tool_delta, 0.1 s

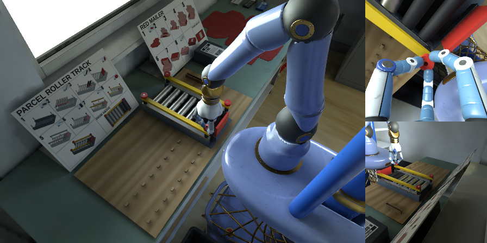R 94 768 570, 0 100 -1, 92 0 -39, 18, tips 0 -14 143, 20 3 146, -12 12 144. Base. Camera 900, 0 79 61, 100 0 0

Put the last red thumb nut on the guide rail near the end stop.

R501502505499501554485t500509496i478496489m514486491
